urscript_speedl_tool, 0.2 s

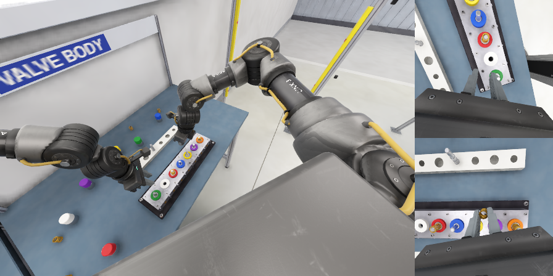R -125 554 395, -26 96 10, 34 -1 94, 17. L -231 539 199, 24 96 13, 47 0 -88, 26. Base. Camera 658, 0 80 60, 100 0 0

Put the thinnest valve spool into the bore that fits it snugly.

speedl(in_tool([-0.138, 0.049, -0.069, 0.00, 0.00, 0.00]), a=5) # right
rq_move(255) # right
speedl(in_tool([0.040, -0.241, -0.011, 0.09, -0.02, -0.26]), a=5) # left
rq_move(194) # left
set_base([0.000, 0.000, 0.00])
